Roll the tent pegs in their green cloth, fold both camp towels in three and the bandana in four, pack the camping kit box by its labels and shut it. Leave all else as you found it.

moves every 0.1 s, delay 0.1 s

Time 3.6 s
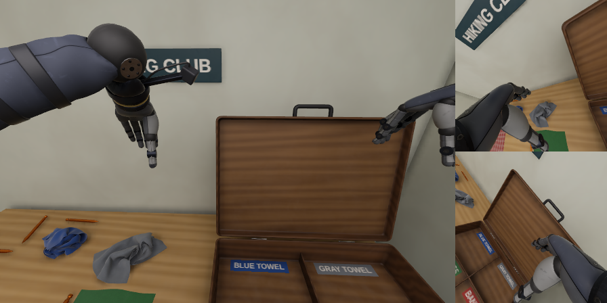C524 R591537337500600500465500594096t515488623i521606624m504606625r487607622l472604602e629545268 L455544350500600500535500406096t515512623i521394624m504394625r487393622l472396602e407522274 E480523

hold
E508510
E527535
E550566
E567587
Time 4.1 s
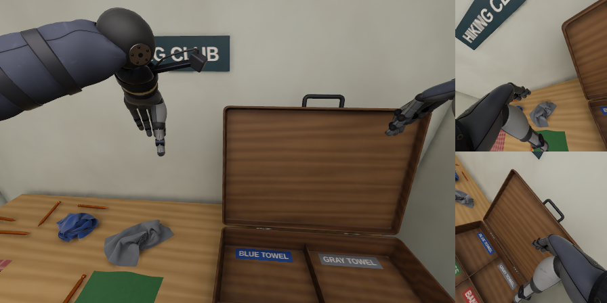C531 R601534329500600500474500597096t515488623i521606624m504606625r487607622l472604602e632542256 L466541354500600500526500403096t515512623i521394624m504394625r487393622l472396602e412519282 E485530

E568589
E552569
hold
hold
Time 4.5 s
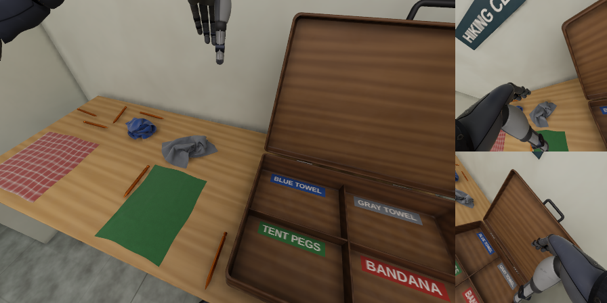C549 R622527304500600500498500600096t515488623i521606624m504606625r487607622l472604602e635535226 L498535361500600500502500400096t515512623i521394624m504394625r487393622l472396602e428512304 E499549

hold
hold
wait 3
E509498
E532495
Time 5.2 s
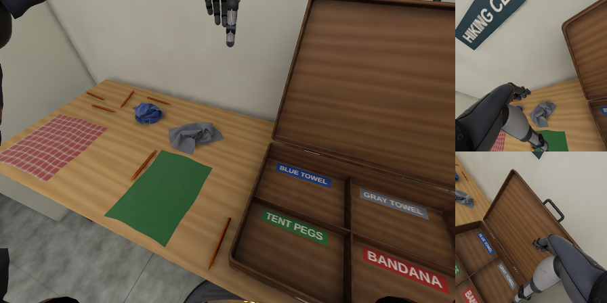C550 R623527302500600500500500600096t515488623i521606624m504606625r487607622l472604602e635535224 L500534361500600500500500400096t515512623i521394624m504394625r487393622l472396602e429512306 E500550

E565491
E593487
E607485
E601485
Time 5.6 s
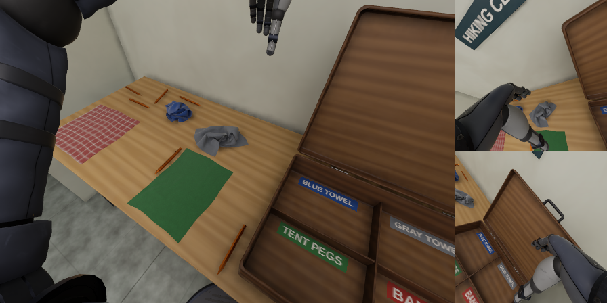C548 R638528264500600500527500596096t515488623i521606624m504606625r487607622l472604602e627536186 L536535355500600500472500404096t515512623i521394624m504394625r487393622l472396602e452512322 E516548

E576489
hold
hold
hold
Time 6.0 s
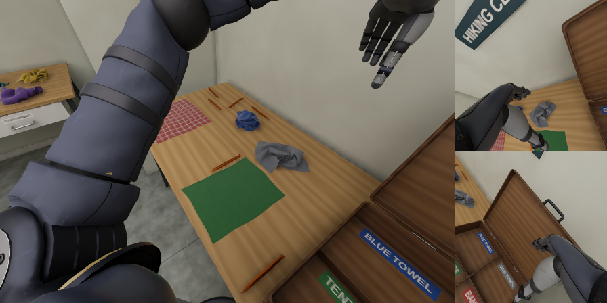C545 R642529219500600500556500583096t515488623i521606624m504606625r487607622l472604602e607537147 L573536337500600500444500417096t515512623i521394624m504394625r487393622l472396602e483513331 E534545

hold
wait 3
E495500
E477501
E449503
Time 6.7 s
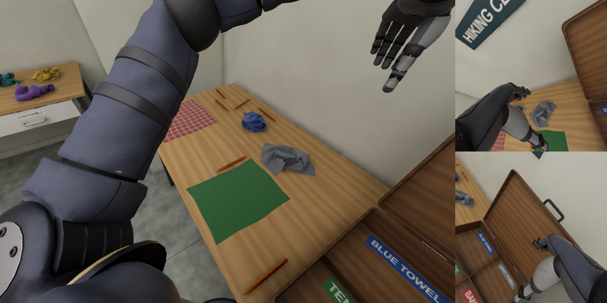C545 R642529219500600500556500583096t515488623i521606624m504606625r487607622l472604602e607537147 L573536337500600500444500417096t515512623i521394624m504394625r487393622l472396602e483513331 E534545

E417505
E387507
E365509
E350510
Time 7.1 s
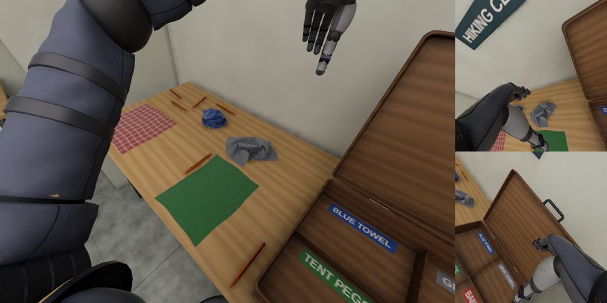C546 R636528272500600500522500598096t515488623i521606624m504606625r487607622l472604602e630536193 L529535357500600500478500403096t515512623i521394624m504394625r487393622l472396602e448513319 E513546

E346510
E351509
E366508
E389507
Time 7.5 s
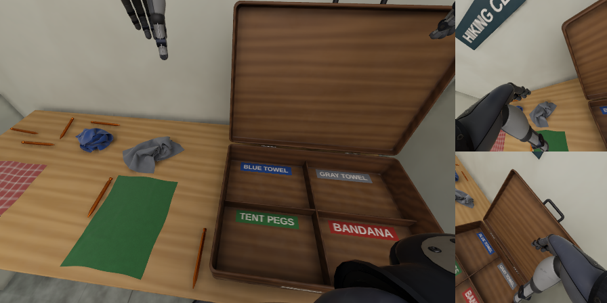C549 R581527348500600500458500591096t515488623i521606624m504606625r487607622l472604602e625535281 L445535349500600500542500409096t515512623i521394624m504394625r487393622l472396602e404512269 E475549

E420505
hold
hold
hold
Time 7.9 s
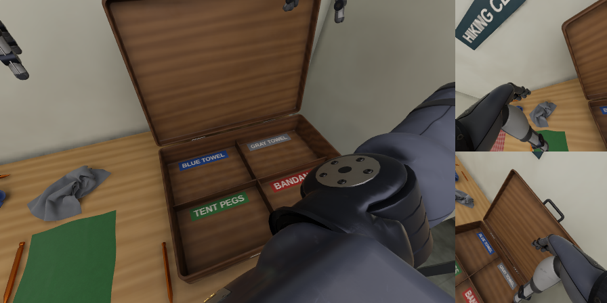C550 R538527369500600500430500571096t515488623i521606624m504606625r487607622l472604602e601535321 L408534325500600500570500429096t515512623i521394624m504394625r487393622l472396602e396512236 E456550

hold
hold
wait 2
E502501
E519507
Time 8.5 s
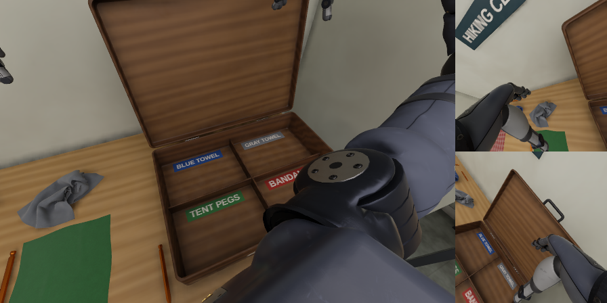C550 R536527369500600500429500571096t515488623i521606624m504606625r487607622l472604602e600535322 L407534324500600500571500429096t515512623i521394624m504394625r487393622l472396602e396512235 E455550

E548516
E582528
E611538
E630544
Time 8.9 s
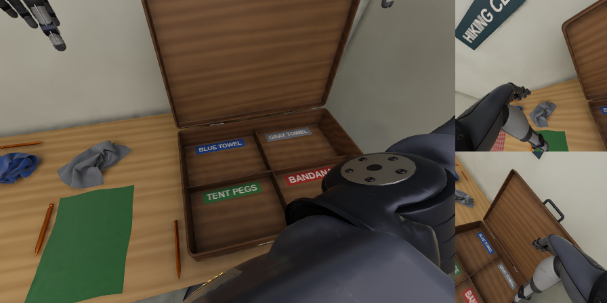C556 R574525354500600500452500588096t515488623i521606624m504606625r487607622l472604602e622533290 L438532347500600500547500412096t515512623i521394624m504394625r487393622l472396602e401510265 E472556

E634546
E624542
E600534
E565522
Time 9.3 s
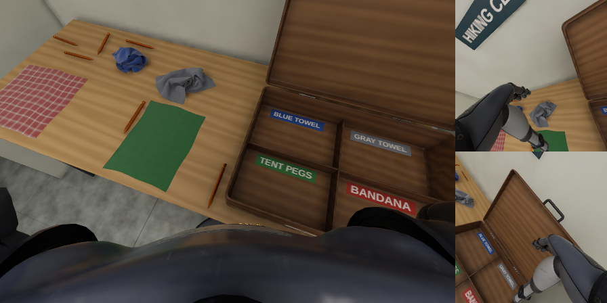C566 R627522300500600500505500600096t515488623i521606624m504606625r487607622l472604602e634530221 L507529365500600500495500400096t515512623i521394624m504394625r487393622l472396602e433507314 E503566

hold
hold
hold
hold
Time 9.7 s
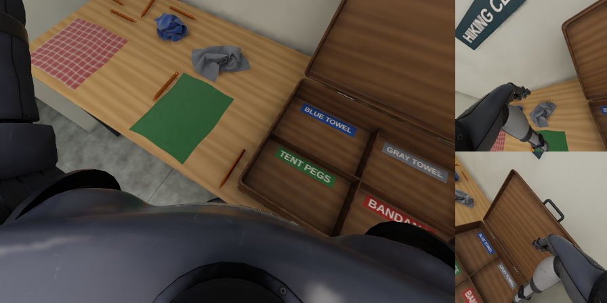C569 R633521285500600500517500599096t515488623i521606624m504606625r487607622l472604602e632529206 L522529364500600500483500401096t515512623i521394624m504394625r487393622l472396602e443506322 E510569

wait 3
Lm500503500
Li498500500m500520498r500513502l500503502
Li496500500m500547483r501546492l502524507
Li495500500m502555459r502560468l506556494
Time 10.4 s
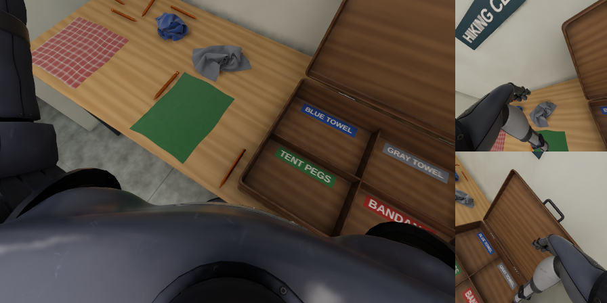C569 R633521285500600500517500599096t515488623i521606624m504606625r487607622l472604602e632529206 L522529364500600500483500401090t515512623i519395624m504420621r488414623l472404606e443506322 E510569

Lm503537455r502547450l507560465
Li498500500m502514469r502519457l504535454
Lr501504477l501507468
Lm500500496r500500492l500499487
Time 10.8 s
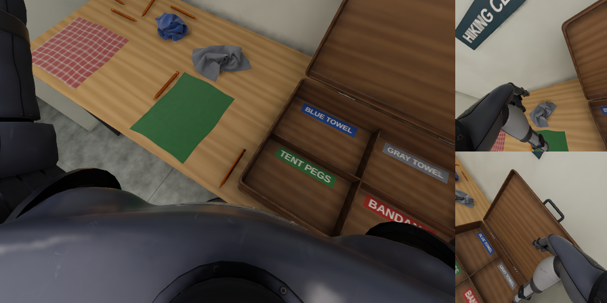C569 R633521285500600500517500599096t515488623i521606624m504606625r487607622l472604602e632529206 L522529364500600500483500401071t515512623i515395624m506457576r490460569l478462565e443506322 E510569

Lt500499500i500502500r500500497l501499495
R495503500 L496507495500505500500t500490501i500510501
R490508501e500505497 L491517489500513500500t500486501i500513501
R486511502e497501491 L487523486500517500500t500486499i500515494
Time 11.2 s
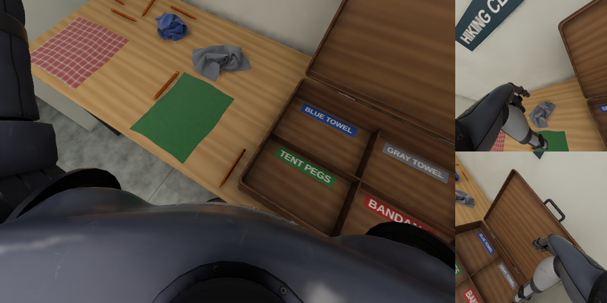C569 R631523285500600500516500599096t515488623i521606624m504606625r487607622l472604602e631530206 L520532362500600500474500403057t515503624i515405625m506456574r490460566l479461560e437509323 E510569

R484511502e496499489 L486523485500518500500t500488493i500514487
R485511501 L487523484500518500500t500487485i500512484
R487512501 L488523484499518500500t501490485i501510489
R487513502 L489523485499518500500t501490489i501510495
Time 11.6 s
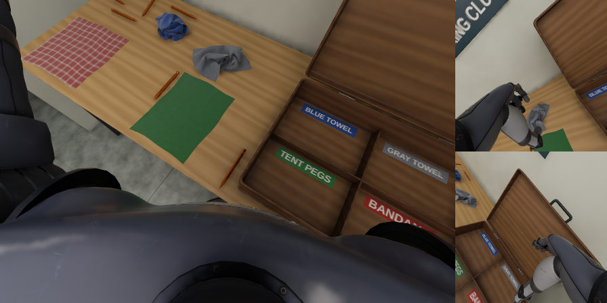C569 R625528286500600500517500599096t515488623i521606624m504606625r487607622l472604602e631531202 L515543355500600500449500414031t516486611i516423609m506456574r490460566l479461560e425517325 E510569

R487512502 L489523485499517500500t501489495i501510499
R486511502 L488523485500517500500t501493498i501505500
R485511501 L487523484500518500500t500498500i500504500
R486511501 L488523484499518500500i500502500
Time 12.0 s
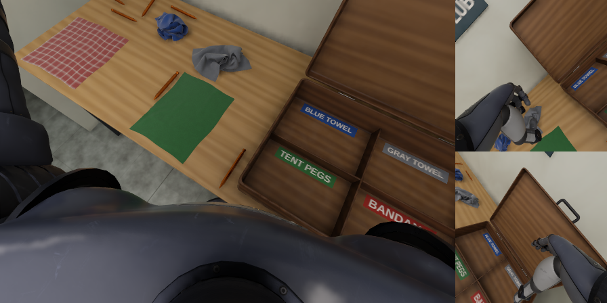C569 R619534287500600500516500599096t515488623i521606624m504606625r487607622l472604602e630532200 L510553348500600501428500431017t517477606i517432608m506456574r490460566l479461560e414526324 E510569

R486512501 L489523485499518500500t499500500e478517495
R487512502 L489524485499518500500t500496500
R487512502 L488524485500517500500t500498500
R486512502 L488523485500517499500t501495499i501506498m500500499r500500498l500500499
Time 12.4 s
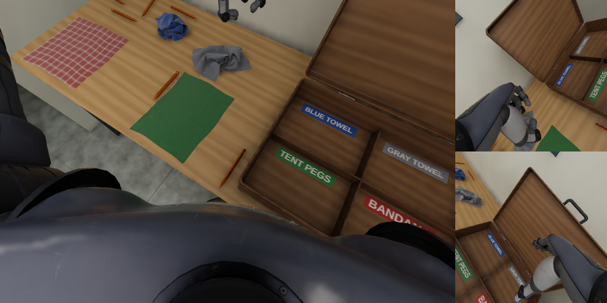C569 R613539288500600500517500599096t515488623i521606624m504606625r487607622l472604602e629532198 L505563341500600500412500452015t516475607i517433608m506456574r490460566l479461560e405534322 E510569

R486511501 L488523484499518500500t501499500i500501500m500501500r500500499
R486511501 L488523484499518500500i500499500r500500501
R486512501 L488523485500517500500t500500501m500500501r500500501
R487512502 L488523485500517500500
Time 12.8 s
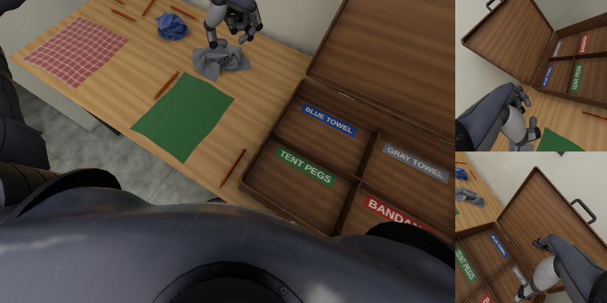C569 R607544288500600500516500599096t515488623i521606624m504606625r487607622l472604602e629532197 L499573334500600500403500477013t517473607i518434607m506457574r490460566l479461559e399543319 E510569

R487512502 L488523485500518500500
R483517502 L492529482499518500500
R479524501 L498536478499516500500t500500499
R477528501 L501540475500516500500e499517498
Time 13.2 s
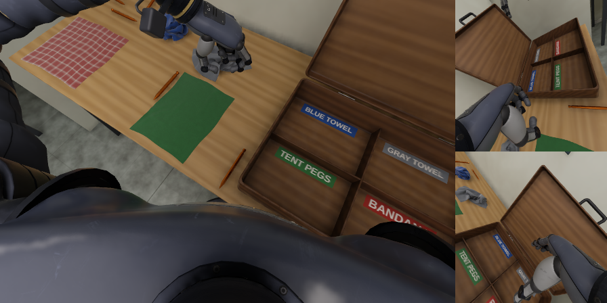C569 R600552289500600500517500599096t515488623i521606624m504606625r487607622l472604602e629532197 L496586326500600500400500504012t517473607i517434607m506457575r490460566l479461559e395551316 E510569

R477529501 L501540474500516500500
R481524502 L501540474500516500500
R490513502 L501540474500515500500
L501528483500511500500
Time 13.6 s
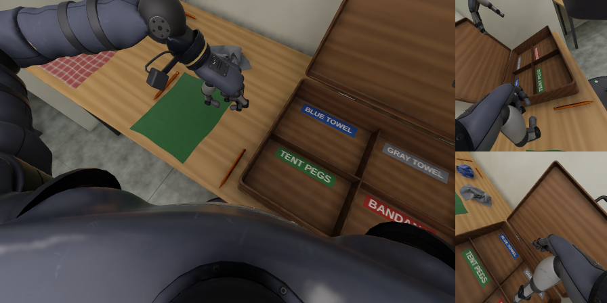C569 R592562290500600500517500599096t515488623i521606624m504606625r487607622l472604602e629532198 L497604315500600500404500528012t517473606i517434607m506457575r490460566l479461559e396560316 E510569

L500511493
L500502498
hold
hold
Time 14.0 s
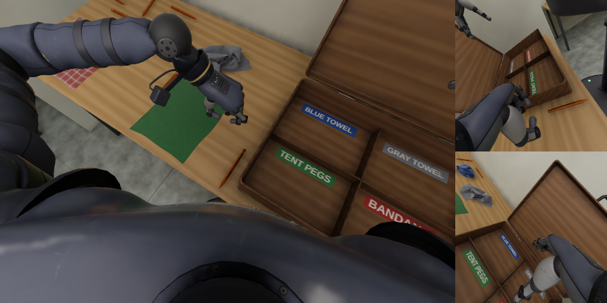C569 R592562290500600500517500599096t515488623i521606624m504606625r487607622l472604602e629532198 L497607313500600500405500532012t517473606i517434607m506457575r490460566l479461559e396561316 E510569

L500509495500503500500
L502522488500508500500
L503530483500510500500
L502531482500510500500e507513501
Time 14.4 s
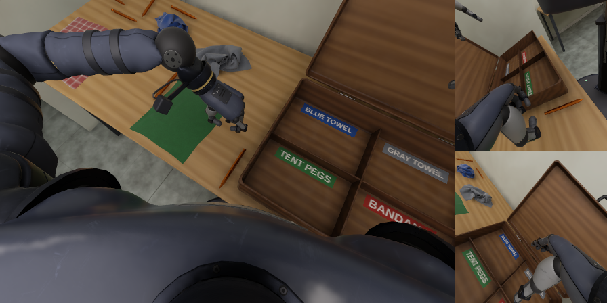C569 R592562290500600500517500599096t515488623i521606624m504606625r487607622l472604602e629532198 L498615308500600500409500540012t517473606i517434607m506457575r490460566l479461559e398566316 E510569

L502531482500510500500
L502530482500510500500
L502521487500508500500
hold
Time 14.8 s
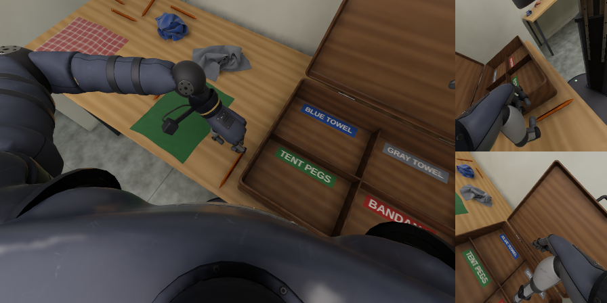C569 R592562290500600500517500599096t515488623i521606624m504606625r487607622l472604602e629532198 L499627301500600500415500553012t517473606i517434607m506457575r490460566l479461559e401571316 E510569

hold
hold
hold
L500514500499500498500t500499500i500501500
L501527500498500497500t500498500i500502500m500500499
